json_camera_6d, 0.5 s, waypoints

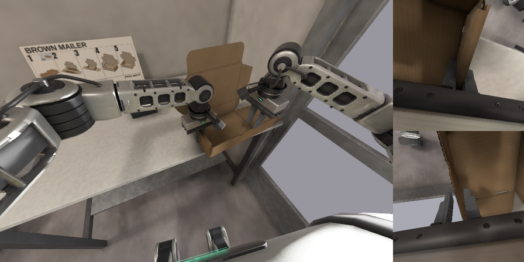R 202 -32 465, -2 64 77, -49 -67 55, 22. L 9 27 513, 0 67 74, -87 36 -32, 9. Base. Head -12 48. Camera 1276, 0 -67 -74
{"right": {"position": [0.202, -0.032, 0.465], "rotation": [-0.872, 0.365, -0.326, -0.489, -0.674, 0.554], "gripper": 0.022}, "left": {"position": [0.009, 0.027, 0.513], "rotation": [0.484, 0.652, -0.584, -0.875, 0.361, -0.323], "gripper": 0.009}, "base": [0.000, 0.000, 0.000], "head": [-0.210, 0.837]}

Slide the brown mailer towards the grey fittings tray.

{"right": {"position": [0.200, -0.044, 0.454], "rotation": [-0.825, 0.419, -0.379, -0.563, -0.656, 0.503], "gripper": 0.016}, "left": {"position": [0.001, 0.029, 0.511], "rotation": [0.476, 0.655, -0.587, -0.879, 0.354, -0.318], "gripper": 0.004}, "base": [0.000, 0.000, 0.000], "head": [-0.210, 0.836]}
